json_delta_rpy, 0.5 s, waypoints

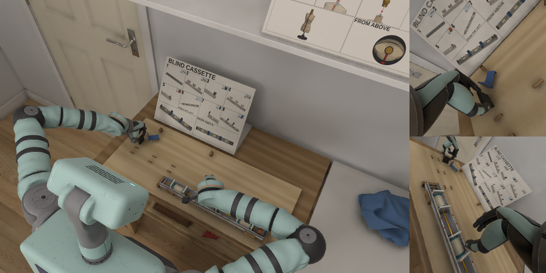R 441 -80 128, 0 0 -100, 90 43 0, 30, tips 13 18 104, 18 60 105, 4 61 105. L 567 326 49, 0 0 -100, -100 -2 0, 17, tips 13 -19 104, 13 -60 105, 5 -37 62. Base. Camera -39 -340 1128, 54 31 -78, 50 -87 0

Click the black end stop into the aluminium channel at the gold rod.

{"right": {"position": {"x": 0.0, "y": 0.3, "z": 0.3}, "rotation": {"roll": -0.3, "pitch": 0.3, "yaw": -0.3}, "thumb": {"thumb_x": 0.0, "thumb_y": 0.4, "thumb_z": 0.2}, "index": {"index_x": -0.2, "index_y": -0.3, "index_z": 0.0}, "middle": {"middle_x": 0.0, "middle_y": 0.1, "middle_z": 0.0}}, "left": {"position": {"x": -6.2, "y": -9.3, "z": 30.0}, "rotation": {"roll": -0.2, "pitch": -0.2, "yaw": -0.6}, "grip": 0.02, "thumb": {"thumb_x": 0.8, "thumb_y": -18.4, "thumb_z": -4.8}, "index": {"index_x": 2.1, "index_y": 18.8, "index_z": -5.1}, "middle": {"middle_x": 0.0, "middle_y": 0.0, "middle_z": -5.4}}, "base": {"forward": 0.1, "left": -0.7, "turn_left": 0.0}}
